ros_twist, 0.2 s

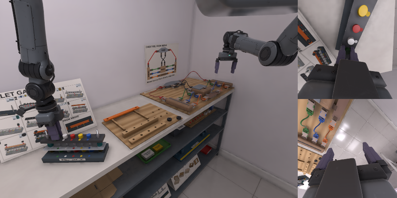R 590 -188 258, 0 0 -100, 0 -100 0, 94. L 63 676 109, 0 0 -100, -98 -19 0, 16. Base. Camera -407 239 490, 91 8 -40, 8 -100 -2

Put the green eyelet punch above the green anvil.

right_twist: {linear: {x: 0.000, y: 0.000, z: 0.000}, angular: {x: 0.00, y: 0.00, z: 0.00}}
right_gripper: {position: 0.094}
left_twist: {linear: {x: 0.000, y: 0.000, z: 0.000}, angular: {x: 0.00, y: 0.00, z: 0.00}}
left_gripper: {position: 0.042}
cmd_vel: {linear: {x: 0.000, y: 0.000}, angular: {z: 0.00}}
